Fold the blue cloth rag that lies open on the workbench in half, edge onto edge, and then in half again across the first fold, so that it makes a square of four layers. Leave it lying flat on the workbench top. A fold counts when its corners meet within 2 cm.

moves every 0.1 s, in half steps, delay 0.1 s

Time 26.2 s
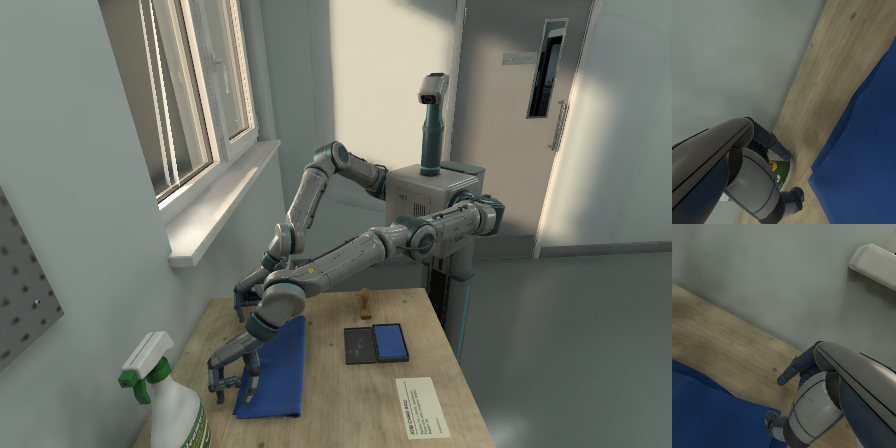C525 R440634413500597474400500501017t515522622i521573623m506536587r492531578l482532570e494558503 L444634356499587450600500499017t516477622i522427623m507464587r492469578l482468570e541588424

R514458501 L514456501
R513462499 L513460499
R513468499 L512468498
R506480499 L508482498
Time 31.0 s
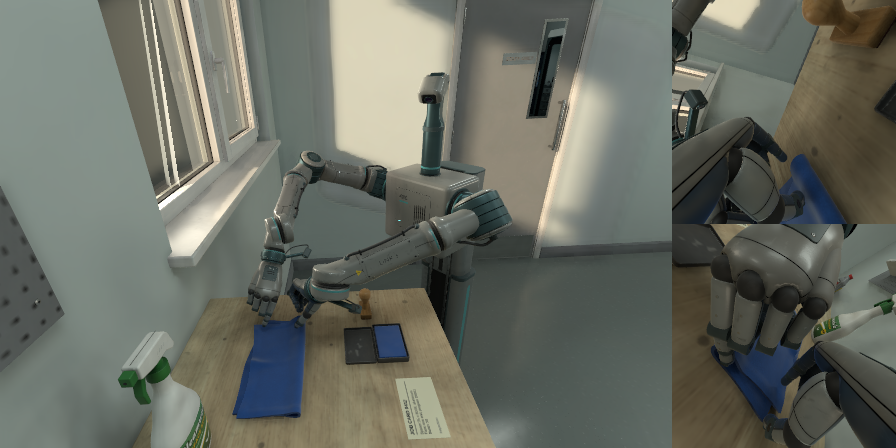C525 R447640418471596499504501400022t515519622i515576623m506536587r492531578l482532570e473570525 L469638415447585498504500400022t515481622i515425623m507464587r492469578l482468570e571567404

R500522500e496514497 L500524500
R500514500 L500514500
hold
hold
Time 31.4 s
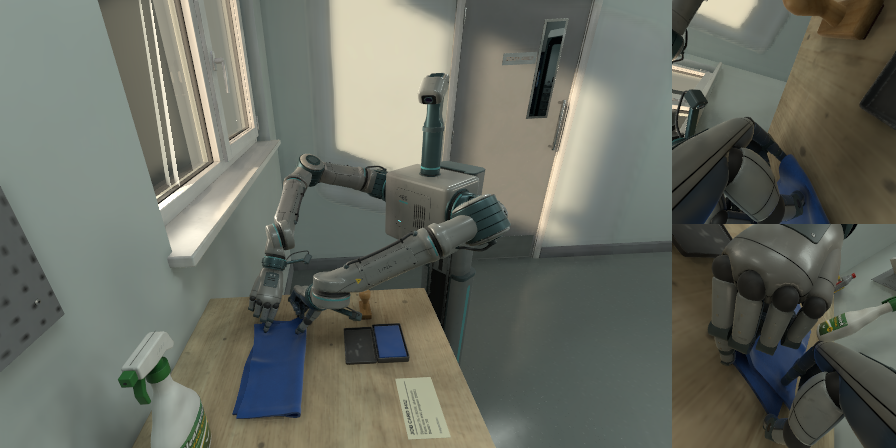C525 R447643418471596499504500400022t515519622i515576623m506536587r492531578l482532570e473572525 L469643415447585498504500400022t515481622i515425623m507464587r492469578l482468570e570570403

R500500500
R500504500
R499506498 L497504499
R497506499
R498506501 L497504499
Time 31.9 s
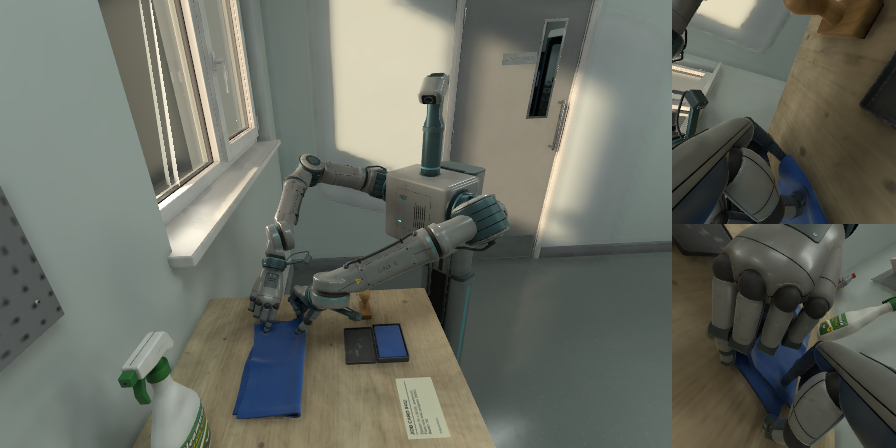C525 R447644418471596499504500400021t515519622i515576623m506536587r492531578l482532570e473572524 L469643415448585498504500400022t515481622i515425623m507464587r492469578l482468570e570570403

R498506501 L497504499
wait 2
R497506499 Lt501500500
L497504499
R497508499
L496504500
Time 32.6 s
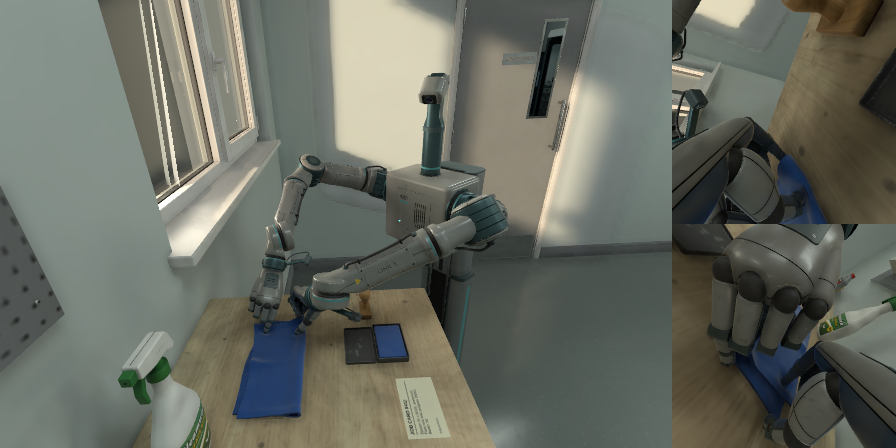C525 R447644418471596499504500400021t515519622i515576623m506536587r492531578l482532570e473573524 L469643415447585498504500400022t515481622i515425623m507464587r492469578l482468570e569570403

hold
L497504499
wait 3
L496506497t502500501
R497508502
Ri500501499 Lt502500501
R496510500
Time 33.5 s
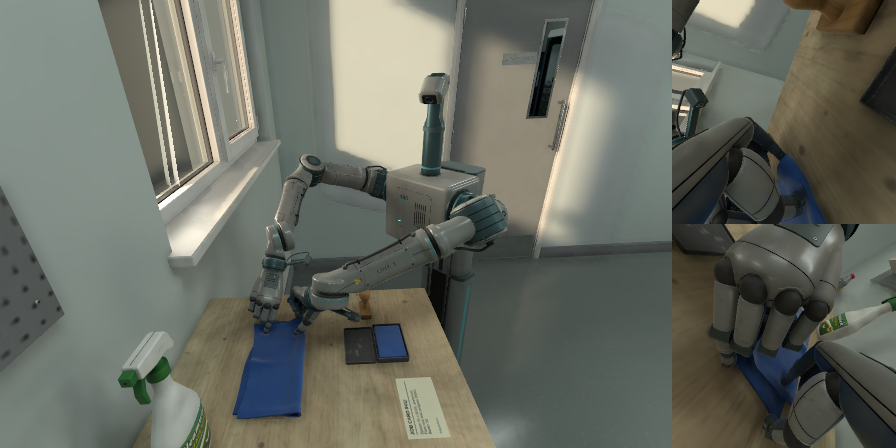C525 R447644418471596498504500400022t515519622i515576623m506536587r492531578l482532570e473573524 L469643415447585497504500400021t515481622i515425623m507464587r492469578l482468570e569571403

hold
hold
Ri500500501
hold
Lt504485500i506508501
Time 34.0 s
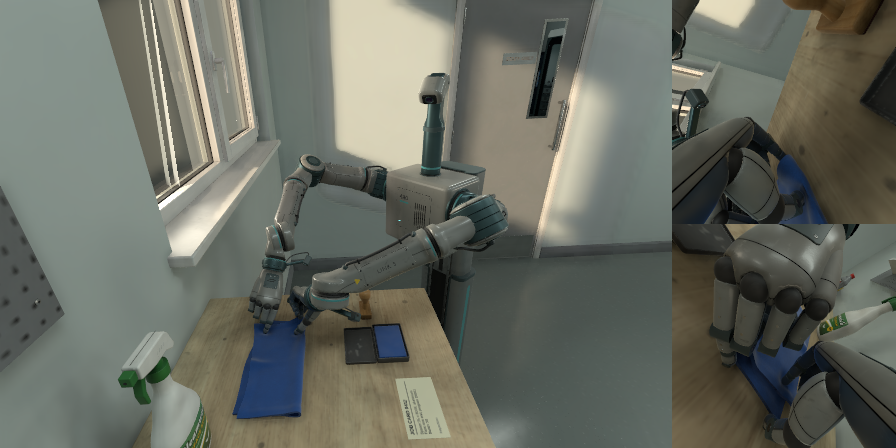C525 R447645418471596498504500400022t515519622i515576622m506536587r492531578l482532570e473573524 L469643415447585497504499400021t515481622i515425623m507464587r492469578l482468570e569571403

Lt505471496i505515499
Lt506470494i504517497
Li501518496
Li500516495
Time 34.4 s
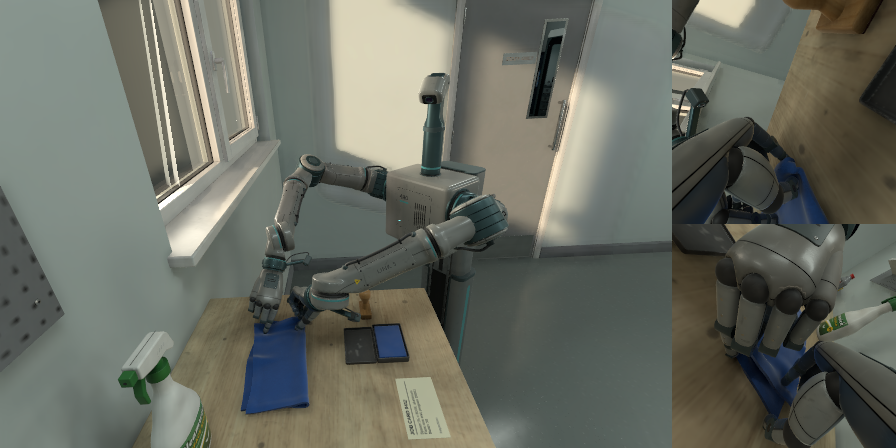C525 R447644418471596498504499400021t515519622i515576623m506536587r492531578l482532570e473573524 L468643414447585497504499400000t516460621i520437622m507464587r492469578l482468570e569571403

Li500514496
Ri500501500 Li499515494
hold
Li499515495
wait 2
Ri500501500
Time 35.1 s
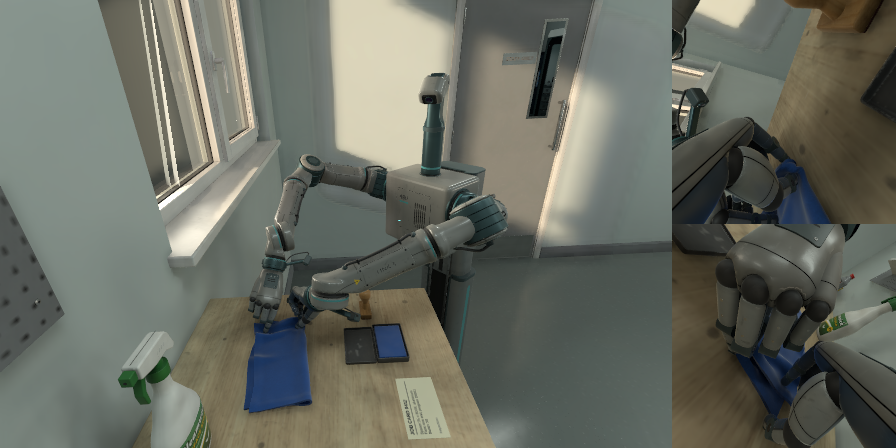C525 R447644418471596498504499400022t515519622i515576623m506536587r492531578l482532570e473573524 L468643415447585498504500400000t517460621i522441622m507464587r492469578l482468570e569571403

Li499514495
Rt502514500i506492500
Rt503528497i505483498
Rt504528496i505482498
Rt503519495i503482496
Ri501484496
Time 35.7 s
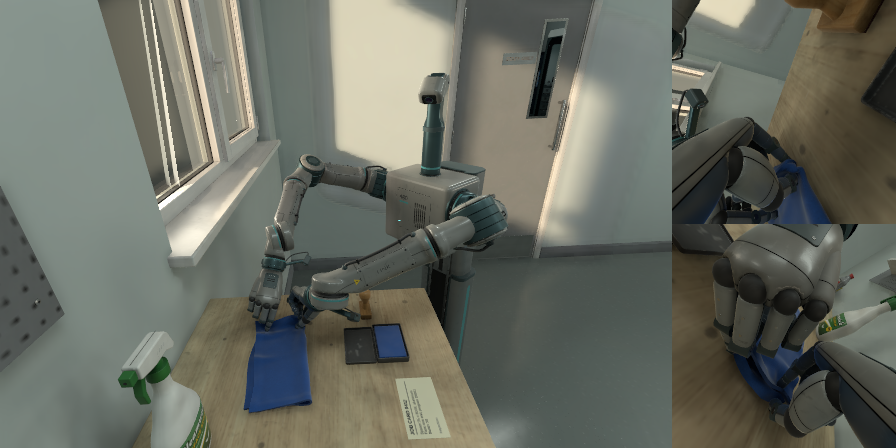C525 R447644418471596498504499400000t518541620i520565622m506536587r492531578l482532570e473573524 L468643415447585498504500400000t517460621i522441622m507464587r492469578l482468570e569571403

Rt501507497i500484495
hold
Ri499484495
Ri499485495
hold
Ri499484495
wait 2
R499498507i499483494 L500492504
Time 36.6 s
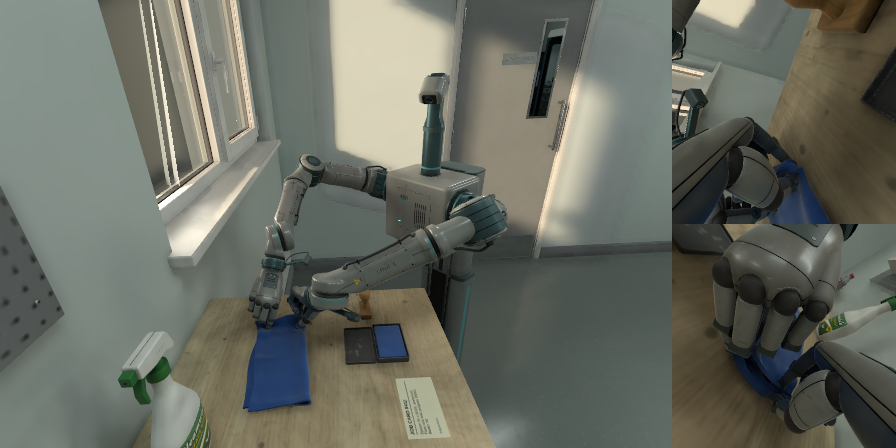C525 R447644418471596498504499400000t519543620i521561622m506536587r492531578l482532570e473573524 L468643415447585498504500400000t517460621i522441622m507464587r492469578l482468570e569571403

R499482510 L500478509
R498466513 L498464513
R500454516 L499454514
R501446518 L501446518
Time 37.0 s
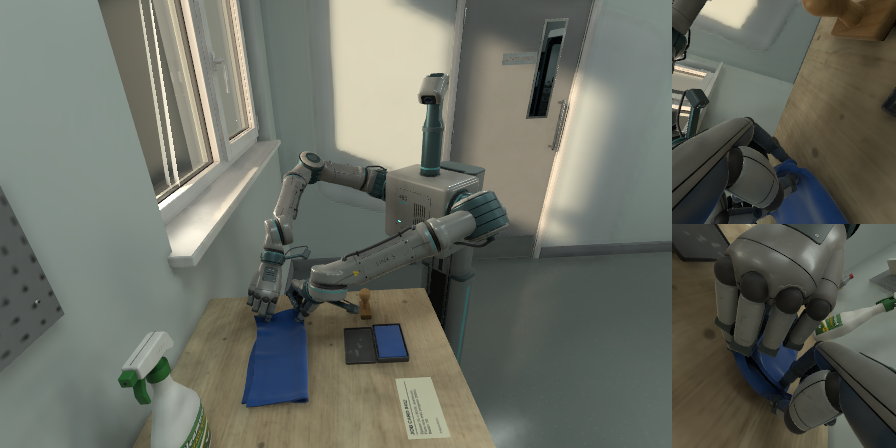C525 R447639420471596499504500400000t519542620i520560622m506536587r492531578l482532570e473571526 L468638417448585498504500400000t517460621i522441622m507464587r492469578l482468570e570568404

R499438519502500499500 L500440521501502502500
R499436519e502480524 L500436521
R499438519e502482524 L499438519
R501444518e503482521 L499444519
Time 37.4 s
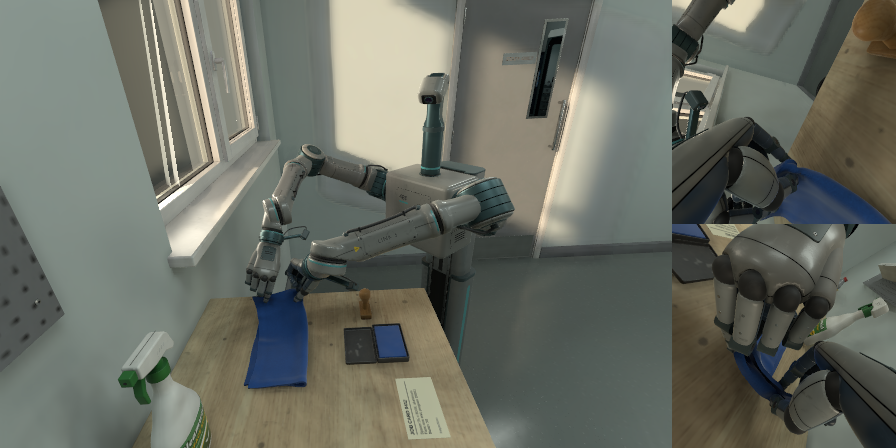C525 R447626424471596500504501400000t519542620i520560622m506536587r492531578l482532570e473566532 L468624421447585498503500400000t517460621i522441622m507464587r492469578l482468570e572562406

R500452516e505482518 L500454516
R500460512e503488514 L499460514
R500468509e503492510 L499468510
R498482505e503494505 L498480505
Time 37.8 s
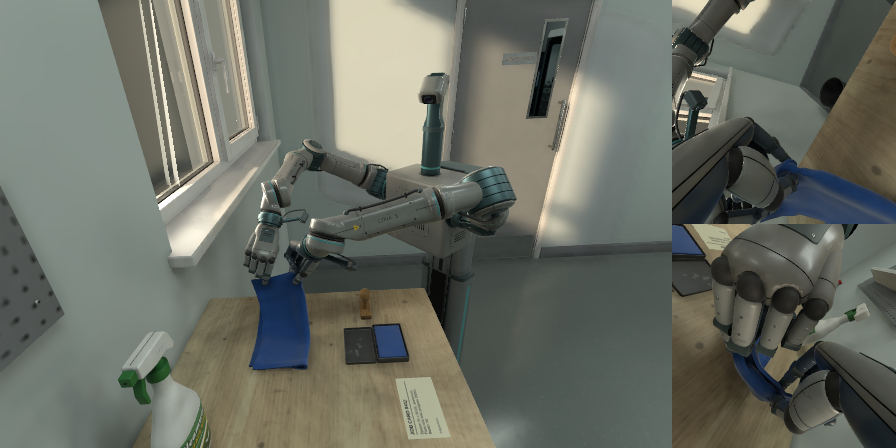C525 R447616427471596500504501400000t519542620i520560622m506536587r492531578l482532570e474562536 L468614424447585498503500400000t517460621i522441622m507464587r492469578l482468570e573557408

Re501498502
R500500500
hold
hold
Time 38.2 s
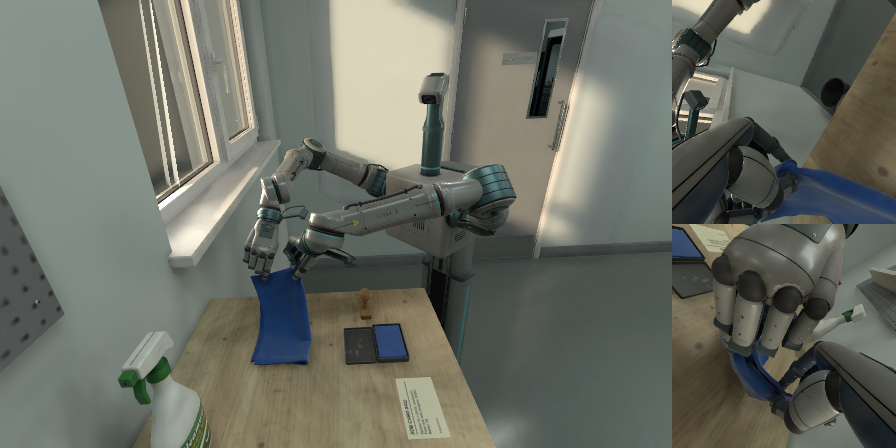C525 R447614428471596500504501400000t519542620i520560622m506536587r492531578l482532570e475561537 L468613425447585499503500400000t517460621i522441622m507464587r492469578l482468570e574556409

hold
R501504486500502500500 L502504487
R503510473 L503508473
R505514463 L504512461
R503514457498502501500 L503516457500502500500
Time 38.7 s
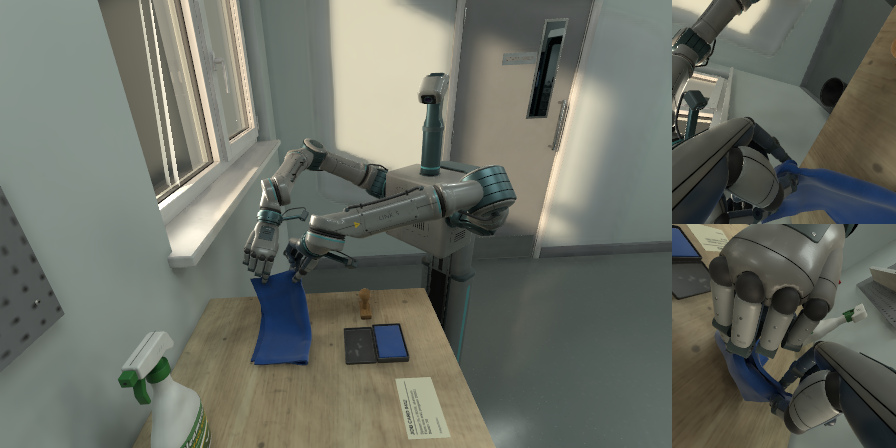C525 R447615425471596500503501400000t518542620i520560622m506536587r492531578l482532570e475561534 L468614422447585498503500400000t518460621i522441622m507464587r492469578l482468570e574557408

R505520451 L506522453
R505528451498502501500 L507528450
R506538453e506524453 L508536452499502498500
R505542460498502501500e504524459 L505542460
